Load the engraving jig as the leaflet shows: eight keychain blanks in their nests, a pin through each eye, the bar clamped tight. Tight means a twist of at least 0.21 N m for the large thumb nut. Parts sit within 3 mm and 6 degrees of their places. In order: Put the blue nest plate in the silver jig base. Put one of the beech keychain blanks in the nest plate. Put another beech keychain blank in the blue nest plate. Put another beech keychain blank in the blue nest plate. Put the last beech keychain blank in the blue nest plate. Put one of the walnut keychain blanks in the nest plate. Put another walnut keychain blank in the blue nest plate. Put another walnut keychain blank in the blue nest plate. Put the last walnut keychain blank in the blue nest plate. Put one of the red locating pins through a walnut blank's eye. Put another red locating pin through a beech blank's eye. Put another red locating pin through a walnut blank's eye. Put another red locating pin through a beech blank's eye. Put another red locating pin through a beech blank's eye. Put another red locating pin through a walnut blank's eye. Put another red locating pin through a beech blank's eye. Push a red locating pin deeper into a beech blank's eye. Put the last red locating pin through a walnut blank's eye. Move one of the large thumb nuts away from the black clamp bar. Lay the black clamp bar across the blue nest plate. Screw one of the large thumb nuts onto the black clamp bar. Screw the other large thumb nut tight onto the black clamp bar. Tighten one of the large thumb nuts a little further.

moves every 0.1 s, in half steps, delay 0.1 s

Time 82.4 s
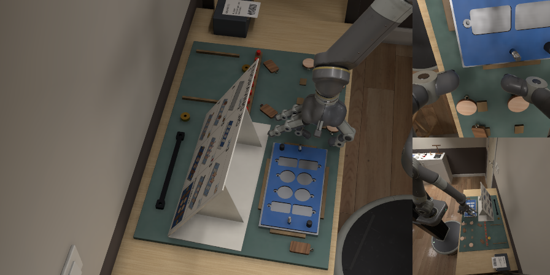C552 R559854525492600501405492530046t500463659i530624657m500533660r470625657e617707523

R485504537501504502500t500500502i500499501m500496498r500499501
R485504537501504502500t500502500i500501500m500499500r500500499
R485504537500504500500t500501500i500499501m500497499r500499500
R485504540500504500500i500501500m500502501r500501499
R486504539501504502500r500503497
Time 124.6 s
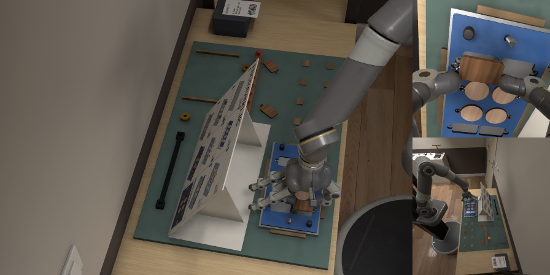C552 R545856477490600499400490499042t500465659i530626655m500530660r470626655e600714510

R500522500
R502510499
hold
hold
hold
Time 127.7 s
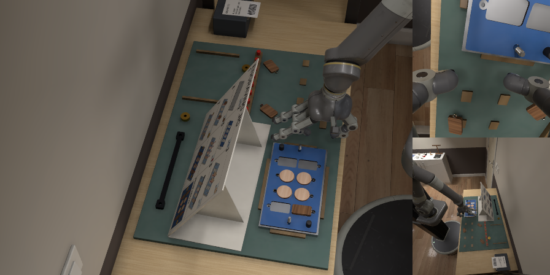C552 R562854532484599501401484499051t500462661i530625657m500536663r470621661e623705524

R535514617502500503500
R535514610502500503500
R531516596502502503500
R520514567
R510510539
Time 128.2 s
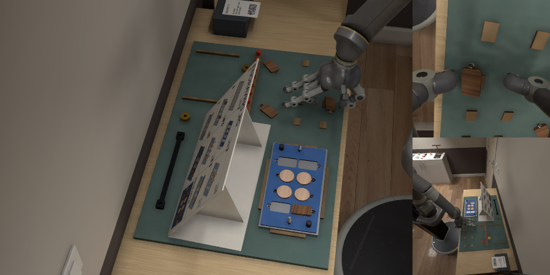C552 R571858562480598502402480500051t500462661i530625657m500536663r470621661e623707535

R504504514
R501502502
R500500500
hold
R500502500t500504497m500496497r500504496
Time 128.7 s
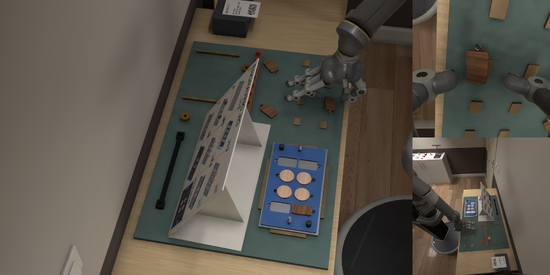C552 R572860568480598502402480501051t500462661i530625657m500536663r470621661e623708538

R502512499500498504500t500505497
R503524501499498510500m500496498
R504524502500500512500m500496499
R504518502501500509500m500495500
R502514499501500506500t500501501m500495500
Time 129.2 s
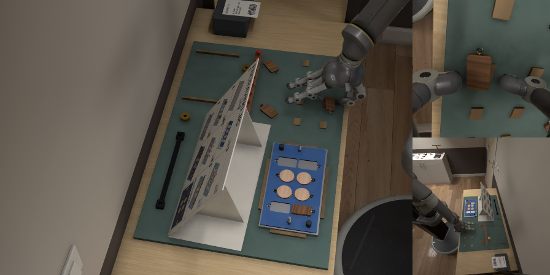C552 R573864568474597502403474500041t500466657i530625657m500531660r470620661e622709543

R500512500t500502501m500499500
R500508500t500505499i500499501m500496498r500504497
Rt500504500i500499500m500499500r500505496
Rt500502499i500499501m500496499r500503497
Rt500504499i500496503m500492498r500498502
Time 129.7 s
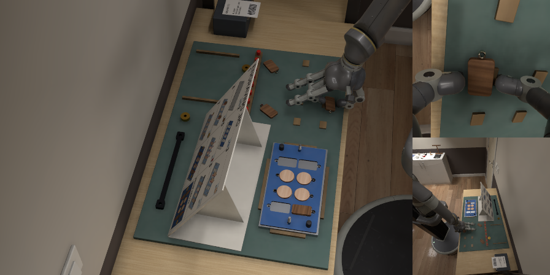C552 R573867568472596503404472500033t500470658i530623659m500526660r470623658e622710546

Rt500503500i500503497m500497500r500502498
Rt500510501m500496501
Rm500497502
Rt500503500m500496501
Rt500500498i500498502m500495497r500498502
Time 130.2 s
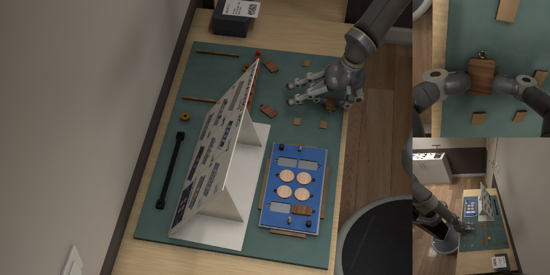C552 R573866568472596503404472500022t500476659i530624657m500522661r470624657e622710546

Ri500495504r500495504
Rt500503498i500494505m500493497
Ri500495504m500495499
Ri500496503m500494499r500497503
Rt500505498i500496503m500494498r500496503
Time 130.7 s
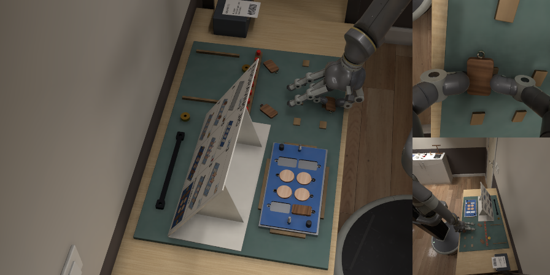C552 R573866568472596503404472500022t500475658i530619662m500520659r470619661e622710546

Ri500496503m500493497r500495504
Ri500507494m500492497r500508493
Ri500510492
hold
Ri500505496
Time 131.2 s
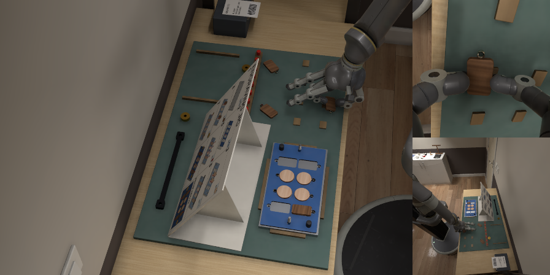C552 R573866568472596503404472500022t500475658i530624658m500520660r470624657e622710546

hold
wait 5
R500498500
R500494500
R498488497499496498500
R495480489499488498500
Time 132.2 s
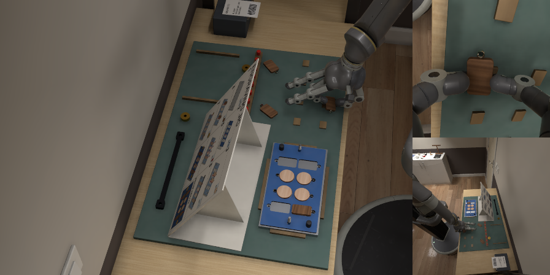C552 R573866568472596503404472500022t500475658i530627655m500520660r470626656e622710546

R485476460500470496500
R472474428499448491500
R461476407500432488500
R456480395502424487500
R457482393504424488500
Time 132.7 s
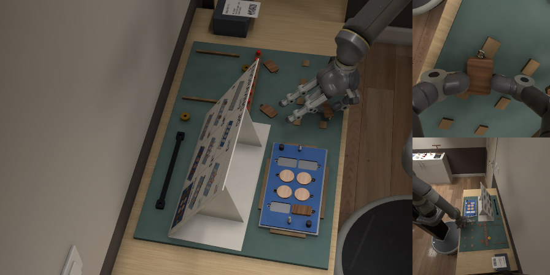C552 R567859554479598494409478464022t500475658i530627655m500520660r470626656e624707538

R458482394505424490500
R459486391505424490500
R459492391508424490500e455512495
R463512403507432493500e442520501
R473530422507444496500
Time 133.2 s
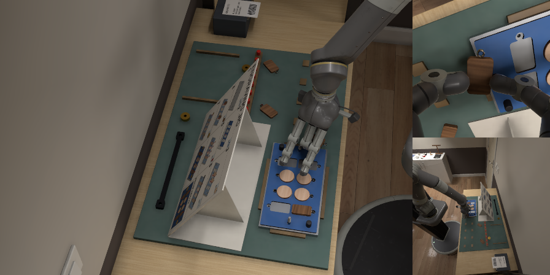C552 R555855525497600492457491410022t500475658i530627655m500520660r470626656e615709533

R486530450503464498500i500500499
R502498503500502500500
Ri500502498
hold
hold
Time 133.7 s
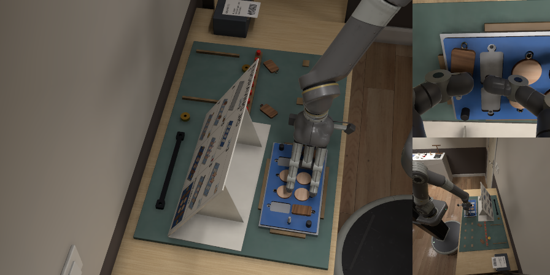C552 R552858516501600494477495403009t500479656i530623658m500512657r470626656e607712533

hold
R503498512498506501500t500499502i500499501m500507503r500499501
R506500522497510502500t500491502m500515503
R507500526494512501500
R506500525494510501500m500508501
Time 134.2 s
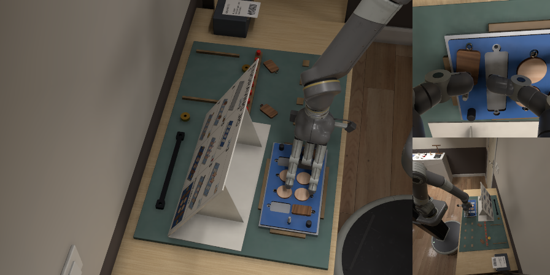C552 R552858518500600493474493404017t500478657i530625656m500519659r470625656e609711534

R505500516
R502500503500502500500
hold
hold
R501514502
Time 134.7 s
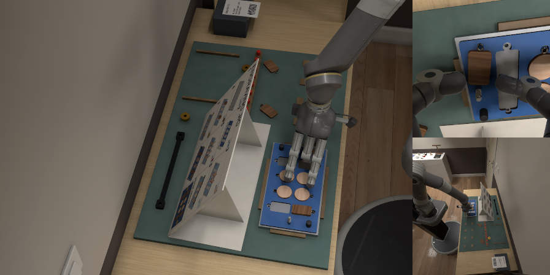C552 R553858522499600491469491405032t500471658i530625657m500526660r470625657e610711535

R502526503
R501526502
R500518500
hold
R500502500
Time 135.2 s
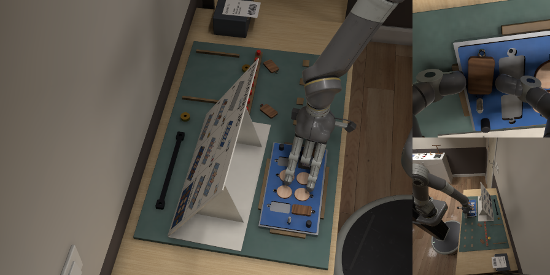C552 R553863522499600490469491405032t500471658i530625657m500526660r470625657e606713537

hold
hold
Rt500506500m500496500
Rt500507500m500495500
Rm500495500
Rm500495500
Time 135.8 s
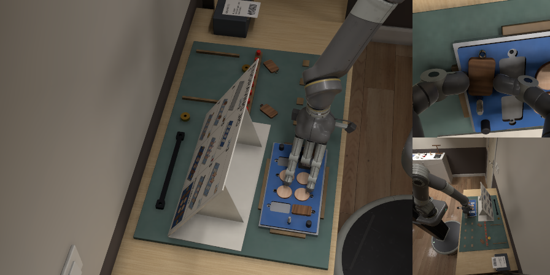C552 R553864522499600491469491405025t500475658i530625657m500523660r470625657e606713537

Rt500501499i500499501m500495498r500499501
Rt500501498i500497502r500497502
Rt500502498i500496503m500494497r500497503
Ri500497503r500497502
Rt500503499i500495504r500495504
hold
Rt500504499i500496503m500494498r500495504
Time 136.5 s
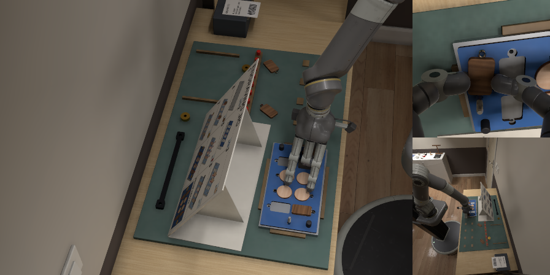C552 R553863522499600491469491405022t500475657i530620661m500521659r470620661e606713537

Ri500508493r500508493
Ri500509492
Rm500493498
hold
hold
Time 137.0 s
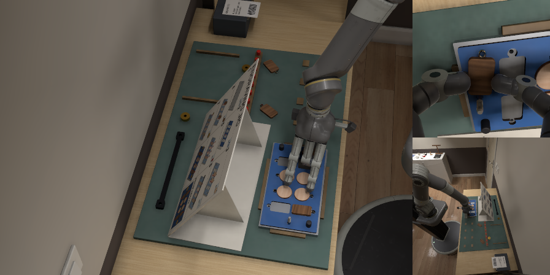C552 R553863522499600491469491405022t500476658i530625656m500521660r470625656e606713537

Rt500504498
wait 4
R500498500
R500496500
R502490499
R503484493500496500500
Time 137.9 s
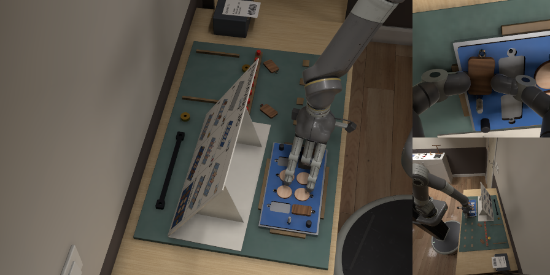C552 R553863522499600491469491405022t500476658i530626655m500521660r470626655e606713537

R509480476500488500500
R511480460500482500500
R493494462500480500500
R472514473499484498500
R473520486499490498500
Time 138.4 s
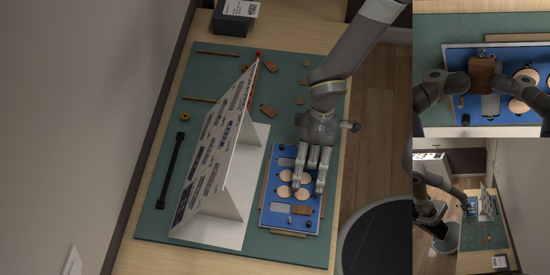C552 R554859515499600491481491402022t500476658i530626655m500521660r470626655e609711534

R485514495
R496506498
hold
hold
hold
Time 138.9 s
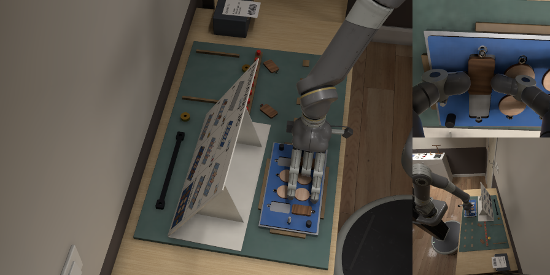C552 R550862513501600490485491402022t500476658i530626655m500521660r470626655e603714535

R502500499497498502500
R502502499
R500504500498500504500
R499506498
R500504500500500500500
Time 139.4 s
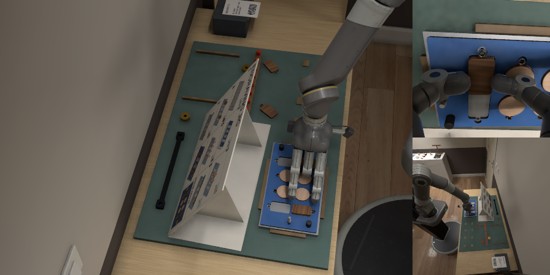C552 R550863513499599489486489402022t500476658i530626655m500521660r470626655e603714536

hold
R500500500
hold
Rt500503499m500495498
Rt500501499m500498499
R500498500t500499500m500501500
R502496499t500498500m500502500
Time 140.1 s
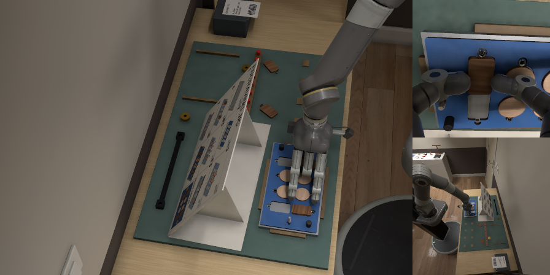C552 R550863513499599489486489402022t500476658i530626655m500521660r470626655e603714536

R503494501t500496500m500504500
R500490504t500496500i500499501m500505500r500499501
R498486513500502500500
R497476537499506498500
R495466564499510498500
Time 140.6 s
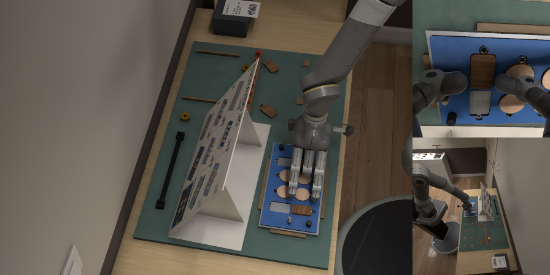C552 R550861514499599489485489402031t500472658i530625656m500526660r470626656e605713536

R492462590499512498500
R488464606500514496500i500500501
R485468613500518496500
R484470615500522496500
R479476614499532494500
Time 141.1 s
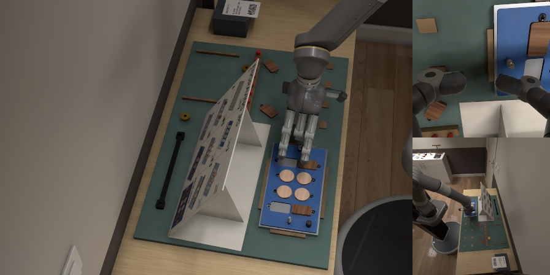C552 R548851539499599488473488405032t500471657i530626656m500527660r470625656e615711543

R467486610499544494500
R450512587499552494500
R437534558497554492500
R430550524497542495500
R433554502498528497500
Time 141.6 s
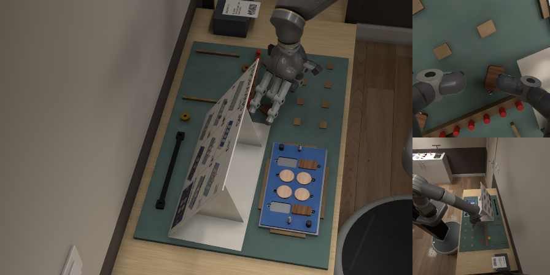C552 R537851565500599485435488425032t500471658i530625657m500527660r470625656e607719555

R455540492499516498500
R477524493500508500500
R491510496
hold
hold
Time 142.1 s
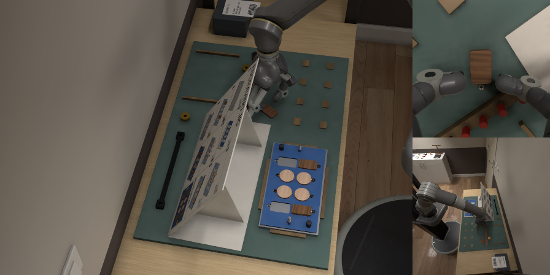C552 R527861565500599483424489436032t500471658i530625657m500527660r470625656e596728559

R502500499
R502502499
R500514500
R500526500
R502526499
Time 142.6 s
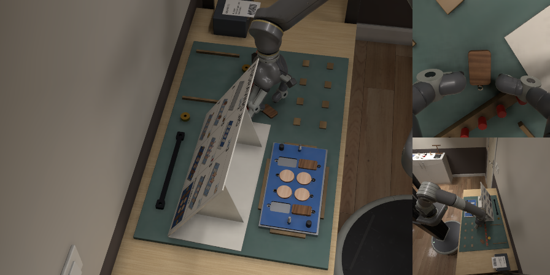C552 R527862565499599483424488436032t500471658i530625657m500527660r470625656e595728560

R502518499501502502500
R500514500
R500512500500500500500
R498508501
hold
